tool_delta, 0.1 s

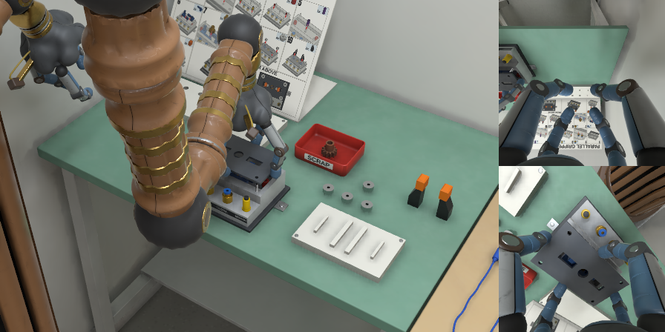R -14 1007 1181, 0 100 0, -84 0 55, 163, tips 0 -83 179, 49 3 178, 0 100 179, -60 3 178. L -333 881 1280, 26 88 39, -94 33 -12, 50, tips 0 35 179, 35 0 179, 0 -35 179, -34 0 179. Base. Camera 1102, 0 66 75, 100 0 0

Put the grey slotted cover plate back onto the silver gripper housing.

R501499501500500500485t501521499i474502490m501465503r524502493 L500500500500500500499t500500499i500500500m500500500r500500500 B500500500
